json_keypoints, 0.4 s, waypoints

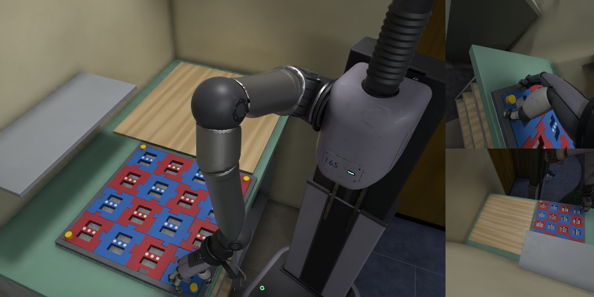R 423 -149 859, 1 0 -100, 75 -66 0, 51, tips 12 8 105, 20 70 106, 5 73 105, -8 34 56. Base. Camera 662 146 1655, -55 -47 -69, -65 76 0
{"arm": {"points": [422.9, -148.7, 978.9, 397.1, -125.1, 858.7, 449.8, -172.0, 859.0], "thumb": [12.3, 8.4, 104.6], "index": [20.2, 69.8, 105.6], "middle": [5.0, 73.4, 105.4], "ring": [-8.3, 34.1, 55.8]}, "base": [0.0, 0.0, 0.000]}

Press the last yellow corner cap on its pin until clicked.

{"arm": {"points": [423.8, -148.8, 969.8, 405.2, -131.4, 849.7, 444.1, -165.9, 849.9], "thumb": [12.3, 16.6, 104.6], "index": [20.2, 60.1, 105.5], "middle": [4.9, 63.1, 104.9], "ring": [-8.3, 34.1, 55.7]}, "base": [0.0, 0.1, 0.000]}
